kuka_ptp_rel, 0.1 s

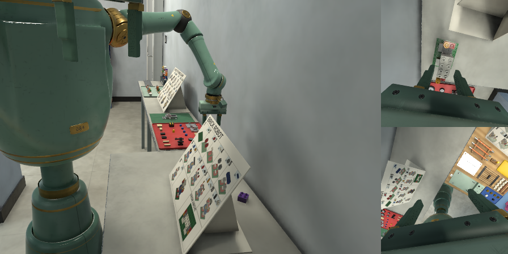R joints 126 30 -105 90 -99 114 -160, 452 -146 528, 0 0 -100, 0 -100 0, 110. L joints -30 103 -17 102 106 -46 -24, 280 539 167, 0 0 -100, -74 -68 0, 48. Torso joints 475. Base. Camera 797 -432 567, -51 79 -34, 83 56 6

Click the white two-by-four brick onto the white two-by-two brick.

R: PTP_REL {A1 0.01, A2 -0.13, A3 0.03, A4 -0.02, A5 0.01, A6 0.02, A7 0.09}
L: PTP_REL {A1 5.36, A2 3.02, A3 -6.36, A4 1.10, A5 4.08, A6 1.43, A7 -4.46}
